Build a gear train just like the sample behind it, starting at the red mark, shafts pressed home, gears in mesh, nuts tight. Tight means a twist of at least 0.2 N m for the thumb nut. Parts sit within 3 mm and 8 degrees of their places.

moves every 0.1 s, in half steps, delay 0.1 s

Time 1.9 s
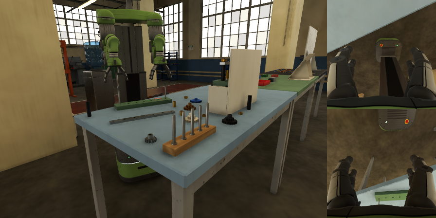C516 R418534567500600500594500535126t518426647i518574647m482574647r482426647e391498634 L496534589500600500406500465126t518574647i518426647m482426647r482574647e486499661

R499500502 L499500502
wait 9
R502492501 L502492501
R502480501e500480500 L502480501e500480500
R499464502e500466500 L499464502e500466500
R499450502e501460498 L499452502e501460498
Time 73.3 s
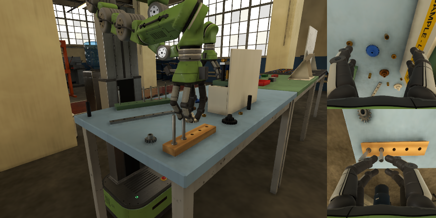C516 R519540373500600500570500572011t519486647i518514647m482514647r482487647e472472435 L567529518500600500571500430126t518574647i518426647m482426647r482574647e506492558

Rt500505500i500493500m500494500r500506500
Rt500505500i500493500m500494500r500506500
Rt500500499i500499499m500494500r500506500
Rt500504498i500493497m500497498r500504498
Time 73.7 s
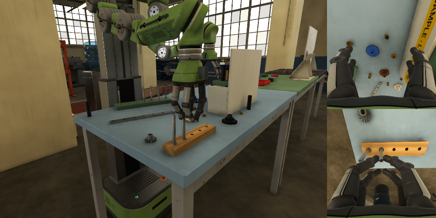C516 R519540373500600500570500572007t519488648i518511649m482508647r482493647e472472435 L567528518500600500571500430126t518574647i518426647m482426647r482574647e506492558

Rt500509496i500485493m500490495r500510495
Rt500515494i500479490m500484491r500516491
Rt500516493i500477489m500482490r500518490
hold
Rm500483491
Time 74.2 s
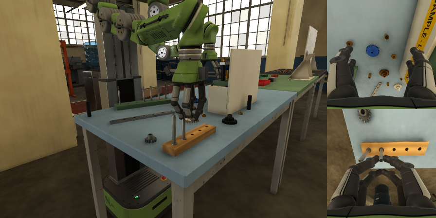C516 R519540373500600500570500572004t519490647i518510647m482506645r482495646e472472435 L567529518500600500571500430126t518574647i518426647m482426647r482574647e506492558

hold
hold
R498496503
hold
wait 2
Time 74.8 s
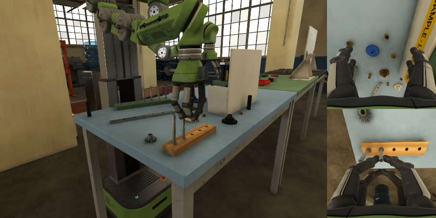C516 R519540373500600500570500572004t519490647i518510647m482506645r482495646e472472435 L567529518500600500571500430126t518574647i518426647m482426647r482574647e506492558

R498490503
R498482503
R496478502
R496478502
R498476503
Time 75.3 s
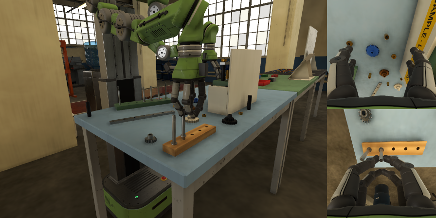C516 R519536373500600500570500572004t519490647i518510647m482506645r482495646e472472435 L567529518500600500571500430126t518574647i518426647m482426647r482574647e506492558

R498474503
R496468505
R493462512
R484470538
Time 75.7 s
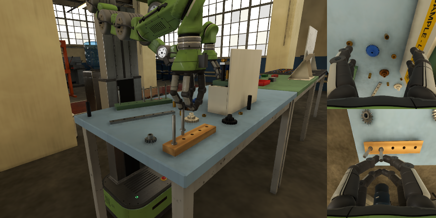C516 R519531373500600500570500572004t519490647i518510647m482506645r482495646e471471436 L567529518499600500571500430126t518574647i518426647m482426647r482574647e506492558

R474482565
R464494583
R462498589
R461500593
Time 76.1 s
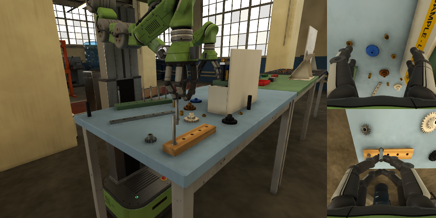C516 R512528389501600499570500572004t519490647i518510647m482506645r482495646e464482449 L567528518499600500571501430126t518574647i518426647m482426647r482574647e506492558

R463502594
R461504593
R461502593
R460502592
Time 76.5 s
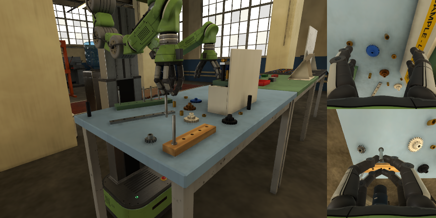C516 R505528406501600499570500572004t519490647i518510647m482506645r482495646e454489464 L567529518499600500571501430126t518574647i518426647m482426647r482574647e506492558

R459502594
R460502592
R461502593
R460504595
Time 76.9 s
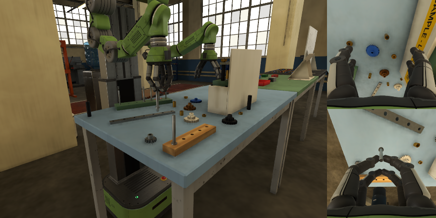C516 R496528426501600499570500572004t519490647i518510647m482506645r482495646e443492479 L567529518499600500571501430126t518574647i518426647m482426647r482574647e506492558

R460504595
R461502593
R461502590
R461504590
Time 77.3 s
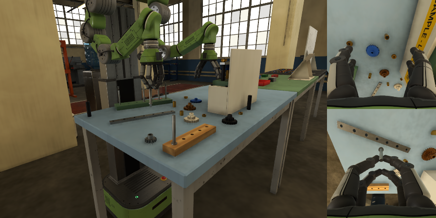C516 R487528448501600499570500572004t519490647i518510647m482506645r482495646e430494492 L567529518499600500571501430126t518574647i518426647m482426647r482574647e506492558

R461504593
R461504593
R460504595
R460506592
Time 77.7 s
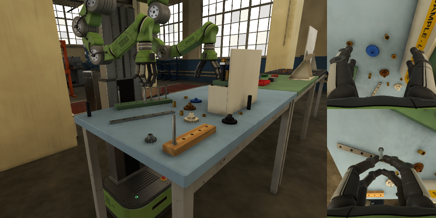C516 R480529465500600499570501572004t519490647i518510647m482506645r482495646e415495499 L567529518499600500571501430126t518574647i518426647m482426647r482574647e506492558

R458508591
R458512591
R459514586
R464514576
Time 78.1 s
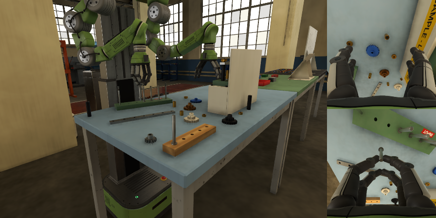C516 R471531486500600499570501572004t519490647i518509647m482506645r482495646e400497496 L567528518499600500571500430126t518574647i518426647m482426647r482574647e506492558

R469512562
R477510548
R484508533
R491504518
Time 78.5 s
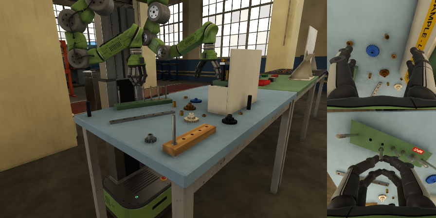C516 R466533496500600499570500572003t519490647i518509647m482506645r482495646e395498489 L567528518500600500571500430126t518574647i518426647m482426647r482574647e506492558

Re490482497
Re492480504
Re490482503
hold
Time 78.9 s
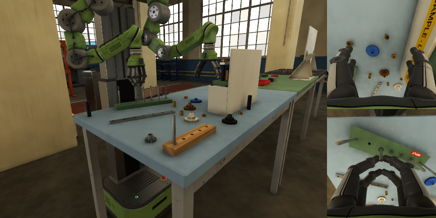C516 R466533497500600500570500572003t519490647i518509647m482506645r482495646e395498488 L567528518500600500571500430126t518574647i518426647m482426647r482574647e506492558

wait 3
R500502500
hold
R500500500
hold
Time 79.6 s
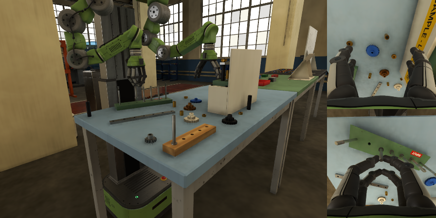C516 R466533497500600500570500572003t519490647i518509647m482506645r482495646e395498488 L567528518500600500571500430126t518574647i518426647m482426647r482574647e506492558

hold
R500502497503500500500
R500506497
R500508497503500500500
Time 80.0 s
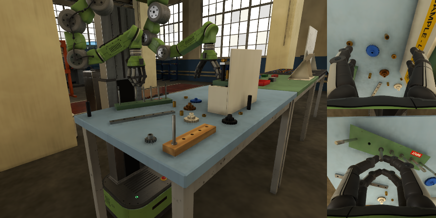C516 R466534497500600501570499572003t519490647i518509647m482506645r482495646e395499489 L567528518500600500571500430126t518574647i518426647m482426647r482574647e506492558

R500510500
R500508500e497498500
R499506502
R499506502
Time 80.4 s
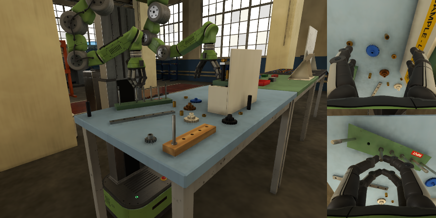C516 R466536496500600502570499572003t519490647i518509647m482506645r482495646e394499490 L567528518499600500572500430126t518574647i518426647m482426647r482574647e506492558

R499506502
hold
hold
hold
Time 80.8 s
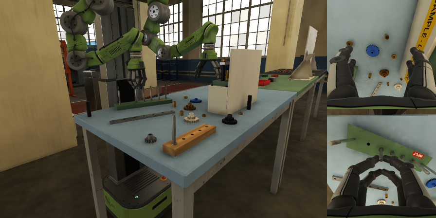C516 R466537496500600502570499572003t519490647i518509647m482506645r482495646e394500490 L567528518500600500571500430126t518574647i518426647m482426647r482574647e506492558

R499502502
R499506502
R499510502
R498510499
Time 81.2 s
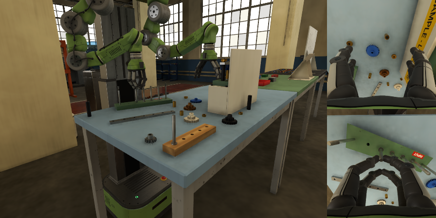C516 R466538497500600502570498572003t519490647i518509647m482506645r482495646e394501490 L567528518500600500571500430126t518574647i518426647m482426647r482574647e506492558

R498510499
R499508502
R499508502
R499508502
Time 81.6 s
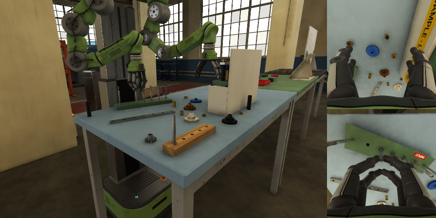C516 R466540496500600502570498572003t519490647i518509647m482506645r482495646e393502490 L567528518500600500571500430126t518574647i518426647m482426647r482574647e506492558

hold
hold
hold
R500500500t499512495i500483492m500487494r500513493
Rt499510496i500486494m500490496r500510495
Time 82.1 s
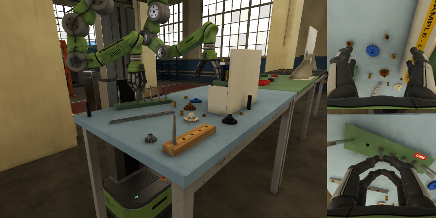C516 R466540497500600502570498572004t518490647i518510647m482506646r482495646e393502490 L567528518500600500571500430126t518574647i518426647m482426647r482574647e506492558

Rt500509496i500488495m500492496r500508496
R500498500t500508497i500489496m500493497r500507497
Rt500507497i500490496m500494497r500506497
R500496500i500491497m500495498r500505498
R499494502t500506497m500496498
R499492502r500504498
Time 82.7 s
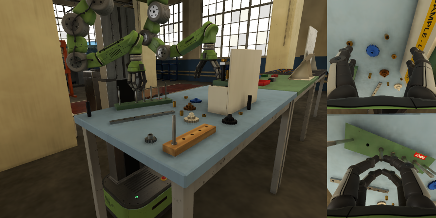C516 R466540497500600502570499572005t519489647i518511648m482506646r482494646e393502490 L567528518500600500571500430126t518574647i518426647m482426647r482574647e506492558

Ri500491496
R500494500t500505498
hold
Ri500492497m500497499r500504499
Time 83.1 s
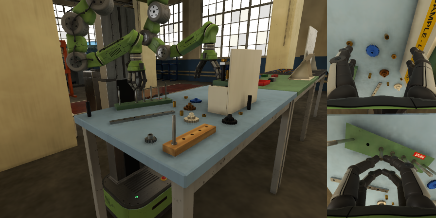C516 R466539496500600502570498572005t519489647i518510648m482507646r482494646e394501490 L567528518500600500571500430126t518574647i518426647m482426647r482574647e506492558

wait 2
Rt500503499i500496498m500498499r500502499
Rt500499500i500499500m500499500r500500499
Ri500501500m500501500r500499500
Rt500498500i500502500m500502500r500498500
Rt500498500m500503500r500498500
Rt500497500i500503500m500503500r500497500
R499500502t500494500i500508499m500508500r500491500
Rt500496500i500506499
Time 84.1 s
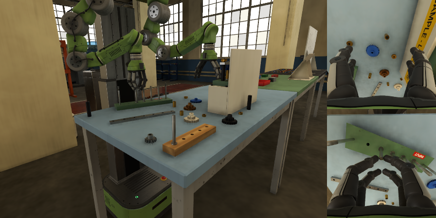C516 R466539496500600502570499572014t519485647i518514648m482511646r482490646e394501490 L567528518500600500571500430126t518574647i518426647m482426647r482574647e506492558

Rm500507501r500493501
hold
Rr500498500
Rm500501500
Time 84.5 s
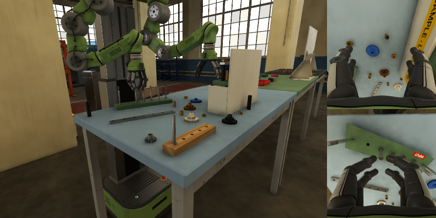C516 R466539497500600502570499572020t519482647i518519647m482517647r482483647e394501490 L567528518500600500571500430126t518574647i518426647m482426647r482574647e506492558

R499492502r500499500
R499480502i500499499
R501466496497500500500
R503456485
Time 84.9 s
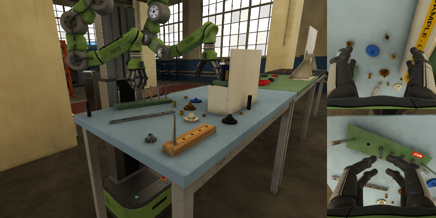C516 R466533496500600501570499572019t519482647i518518646m482518647r482482647e394499490 L567528518500600500571500430126t518574647i518426647m482426647r482574647e506492558

R512462464497500500500
R520480435
R524494416
R526498407
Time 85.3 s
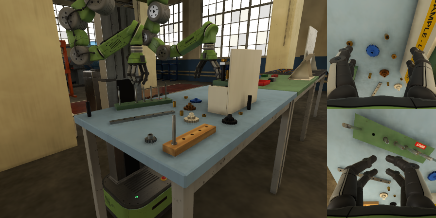C516 R470529481499600501570500572019t519482647i518517646m482518647r482482647e400493499 L567528518500600500571500430126t518574647i518426647m482426647r482574647e506492558

R527498403
R527498403
R527500403
R528500404
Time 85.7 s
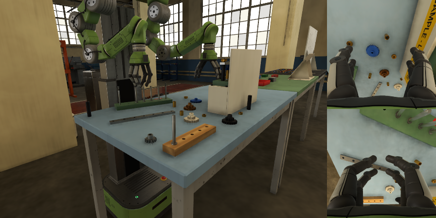C516 R476529463499600501570500572019t519482647i518517646m482518647r482482647e415492501 L567528518500600500572500430126t518574647i518426647m482426647r482574647e506492558

R528500404
R527498406
R530498405
R531498406
